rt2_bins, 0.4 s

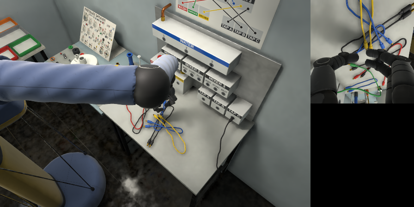R 735 -374 902, -5 11 -99, -97 24 8, 16, tips 0 -20 158, 15 18 160, -15 18 160. Base. Camera 254 -969 1961, 35 49 -80, 76 -64 -6

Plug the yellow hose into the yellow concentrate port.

0 118 109 106 129 135 166 227 128 128 128 128 128 128 128 128 128 128 128 128
